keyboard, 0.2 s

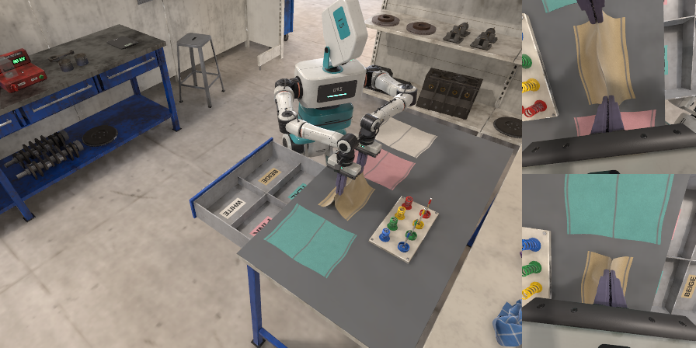R 312 1104 1090, 0 100 0, -76 0 64, 2. L 424 1104 1223, 0 100 0, -77 0 64, 2. Base. Camera 2052, -2 67 74, 100 2 0

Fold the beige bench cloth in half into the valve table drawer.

R> a4 r19 w9 x2 L> a4 r19 w8 x2
